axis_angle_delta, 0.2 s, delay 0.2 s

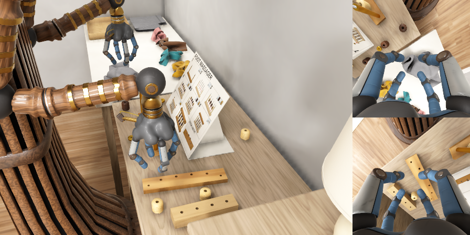R 314 -264 147, 0 1 -100, 98 17 0, 58, tips 0 -39 179, 39 0 179, 0 39 179, -40 0 179. L 306 406 214, 0 0 -100, -98 -21 0, 59, tips 0 39 179, 39 0 179, 0 -39 179, -39 0 179. Base. Camera 176 -1028 836, 22 80 -56, 96 -27 -2

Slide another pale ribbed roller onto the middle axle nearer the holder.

right position: -1.6 -7.1 -4.7; rotation: -0.09 0.00 -1.00 4.2; gripper: 5.8; thumb: 0.0 0.0 0.0; index: 0.0 0.0 0.0; middle: 0.0 0.0 0.0; ring: 0.0 0.0 0.0
left position: 0.0 0.0 0.0; gripper: 5.9; thumb: 0.0 0.0 0.1; index: 0.0 0.0 0.0; middle: 0.0 0.0 -0.1; ring: 0.0 0.0 -0.1
base: 0.0 0.0 0.0
